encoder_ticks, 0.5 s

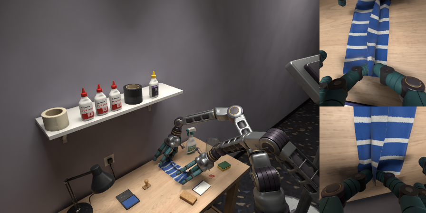R joints -42 -48 -102 84 -46 56 -63, 74 -972 920, 26 -9 -96, 97 1 26, 0, tips 0 -15 233, 37 126 232, 0 12 236, -37 125 232. L joints -83 70 16 87 -75 32 153, 75 -717 926, 28 -52 -81, -96 -8 -27, 0, tips 0 15 232, 37 -126 232, 0 -11 236, -37 -125 232. Torso joints 62. Camera 1111 103 2103, -60 -68 -42, -75 66 -1
1565,1501,889,3002,1527,2686,1333,0,0,-15,233,37,126,232,0,12,236,-37,125,232,1106,2840,2235,3036,1193,2410,3784,0,0,15,232,37,-126,232,0,-11,236,-37,-125,232,62

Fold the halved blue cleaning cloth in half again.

1566,1501,889,3003,1528,2686,1333,25,0,-27,232,37,163,209,0,25,234,-37,162,208,1106,2841,2235,3036,1193,2410,3784,24,0,27,232,37,-164,207,0,-25,234,-37,-165,207,62
